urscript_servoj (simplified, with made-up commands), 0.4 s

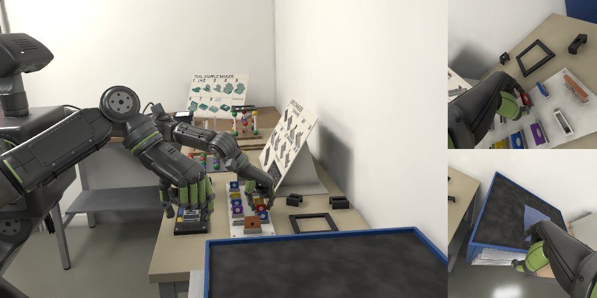R joints 105 72 -80 104 -109 89 -130, 492 -400 241, 0 1 -100, 93 -36 0, 36, tips 15 12 124, 15 81 125, 7 44 74, -10 40 66, -21 39 60. L joints 81 11 -86 59 52 -64 55, 669 39 36, 0 0 -100, -100 1 0, 15, tips 15 -25 124, 15 -68 125, 6 -43 74, -10 -40 66, -21 -39 59. Torso joints 382. Base. Camera 557 -1056 558, 1 96 -29, 100 -3 -6
right: servoj([1.8298, 1.2531, -1.3938, 1.8173, -1.8984, 1.5549, -2.2643])
right: rq_move(160)
right: set_thumb([0.015, 0.012, 0.124])
right: set_index([0.015, 0.081, 0.125])
right: set_middle([0.007, 0.044, 0.074])
right: set_ring([-0.010, 0.040, 0.066])
right: set_little([-0.021, 0.039, 0.060])
left: servoj([1.4219, 0.1936, -1.4926, 1.0342, 0.9030, -1.1232, 0.9574])
left: rq_move(214)
left: set_thumb([0.015, -0.025, 0.124])
left: set_index([0.015, -0.068, 0.125])
left: set_middle([0.006, -0.043, 0.074])
left: set_ring([-0.010, -0.040, 0.066])
left: set_little([-0.021, -0.039, 0.059])
set_torso([0.382])
set_base([0.000, 0.000, 0.0000])

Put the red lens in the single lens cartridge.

right: servoj([1.8300, 1.2539, -1.3936, 1.8185, -1.8983, 1.5550, -2.2640])
right: set_ring([-0.010, 0.041, 0.066])
left: servoj([1.4911, 0.2131, -1.5051, 1.0763, 0.9613, -1.1678, 0.9588])
left: rq_move(254)
left: set_thumb([0.016, -0.042, 0.120])
left: set_index([0.017, -0.052, 0.121])
left: set_middle([0.006, -0.043, 0.072])
left: set_ring([-0.010, -0.040, 0.063])
left: set_little([-0.021, -0.039, 0.057])
set_base([0.000, 0.000, -0.0006])
